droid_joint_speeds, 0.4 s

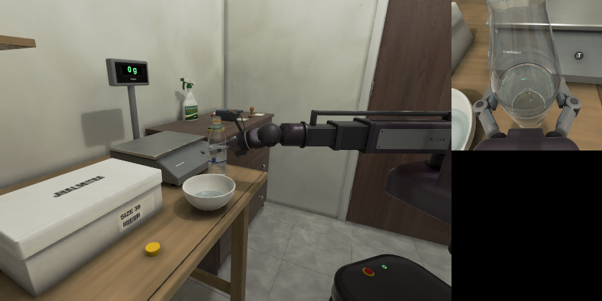R joints -73 69 69 -42 -28 46, 346 735 122, 57 75 -34, 80 -60 0, 60. Torso joints 449. Camera -379 932 358, 90 -29 -31, -31 -95 1

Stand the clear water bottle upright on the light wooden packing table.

[0.00, 0.000, 0.000, 0.01, 0.00, -0.01, 0.28, -0.043]
